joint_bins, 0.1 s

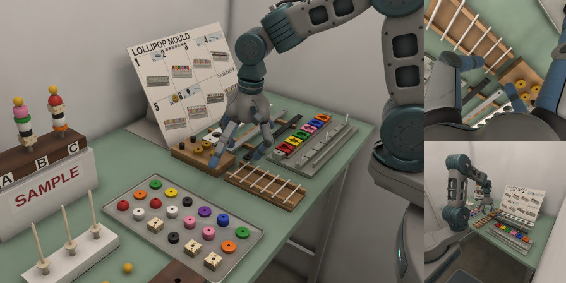R joints 21 -22 13 115 0 52 15, 556 -59 935, 0 0 -100, 97 -25 0, 58, tips 0 -39 157, 124 0 138, 0 39 158, -124 0 138. Torso joints 585. Base. Camera 317 704 1434, 34 -79 -52, -91 -42 4

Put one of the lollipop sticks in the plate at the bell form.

125 126 128 128 129 128 129 93 128 128 128 128 128 128 128 128 128 128 128 128 128 128 128 125
